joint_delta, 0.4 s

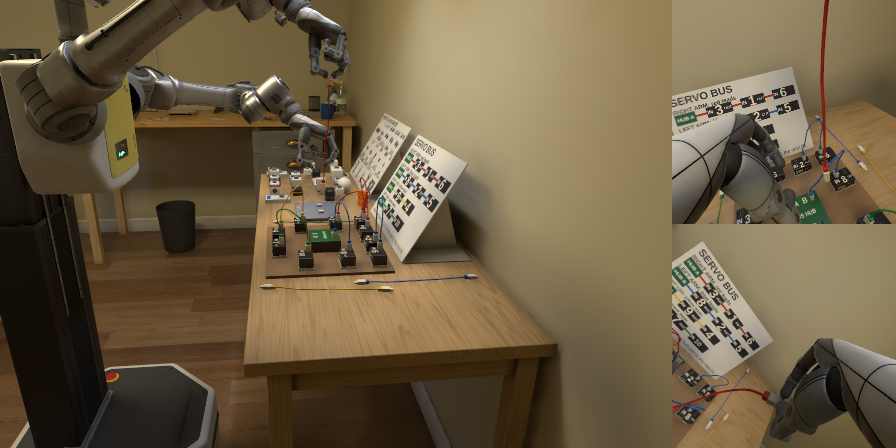R joints 118 44 -82 109 83 -100 78, 609 -45 1226, 1 -38 -93, 100 1 0, 0, tips 18 42 121, 19 64 124, 7 49 68, -11 47 60. L joints 65 56 -65 132 43 -71 102, 591 58 992, 0 -41 -91, -100 0 0, 15, tips 16 -28 122, 18 -73 124, 6 -47 80, -11 -44 71. Torso joints 679. Base. Camera 488 -1171 1285, 12 93 -35, 99 -12 1

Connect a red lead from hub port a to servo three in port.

R508492506511516490521500t504505498i502489493m500500499r500499500 L502488497498494493506499t500500500i500500499m500500500r500500500 B500500500
